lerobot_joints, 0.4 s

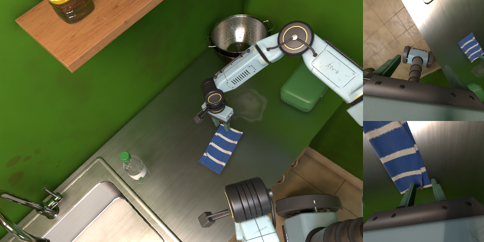R joints -60 128 31 85 124 -64 -38, 447 -412 934, -12 12 -99, 75 -63 -17, 40. L joints 105 9 -76 81 -77 108 -103, 422 -8 1187, 0 0 -100, 0 -100 0, 110. Torso joints 303. Camera 461 116 1910, 13 -50 -86, -99 1 -16
{"right_j1.pos": -60.3, "right_j2.pos": 127.9, "right_j3.pos": 30.6, "right_j4.pos": 84.9, "right_j5.pos": 123.9, "right_j6.pos": -64.0, "right_j7.pos": -38.1, "right_grip.pos": 36, "left_j1.pos": 105.4, "left_j2.pos": 8.6, "left_j3.pos": -75.6, "left_j4.pos": 81.3, "left_j5.pos": -76.7, "left_j6.pos": 108.3, "left_j7.pos": -103.2, "left_grip.pos": 100, "t1.pos": 303.4}

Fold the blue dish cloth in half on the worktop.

{"right_j1.pos": -56.1, "right_j2.pos": 126.4, "right_j3.pos": 26.6, "right_j4.pos": 92.6, "right_j5.pos": 116.4, "right_j6.pos": -58.2, "right_j7.pos": -31.2, "right_grip.pos": 16, "left_j1.pos": 105.4, "left_j2.pos": 8.6, "left_j3.pos": -75.6, "left_j4.pos": 81.3, "left_j5.pos": -76.7, "left_j6.pos": 108.3, "left_j7.pos": -103.2, "left_grip.pos": 100, "t1.pos": 303.4}
